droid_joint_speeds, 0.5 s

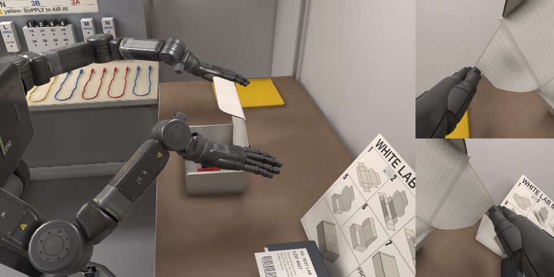R joints 71 29 -50 87 34 -73 40, 664 -159 135, 27 3 -96, 96 5 27, 27, tips 49 106 74, 27 143 97, 4 154 102, -17 143 100, -40 122 85. L joints 89 51 -80 86 57 -51 41, 662 289 135, 28 -4 -96, -96 4 -28, 27, tips 48 -106 74, 27 -143 97, 4 -153 102, -17 -145 98, -40 -123 85. Torso joints 275. Base. Camera 553 -842 720, 5 83 -56, 100 -7 -1

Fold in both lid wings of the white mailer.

[-0.07, 0.06, 0.01, 0.27, -0.04, -0.15, 0.13, 0.69, 0.005, -0.003, -0.001, 0.000, 0.000, 0.000, 0.000, 0.000, 0.000, 0.000, 0.000, 0.000, 0.000, 0.000, 0.000, 0.01, 0.13, -0.04, 0.30, -0.11, -0.08, 0.21, 0.69, 0.007, 0.002, 0.001, 0.000, 0.000, 0.000, 0.000, 0.000, 0.000, 0.000, 0.000, 0.000, 0.000, 0.000, 0.000, 0.001, 0.000, 0.000, 0.000]
